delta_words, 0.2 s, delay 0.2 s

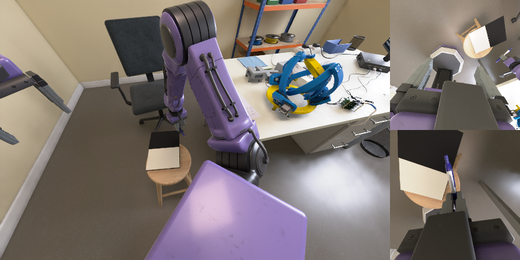R -92 579 470, 1 100 0, 82 -1 57, 10. L -348 214 194, 0 100 0, 52 0 85, 94. Camera 1234, 0 79 62, 100 0 0

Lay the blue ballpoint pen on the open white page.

R left 61 down 72 near 55 ccw 13 tipleft 1 close 10 L right 0
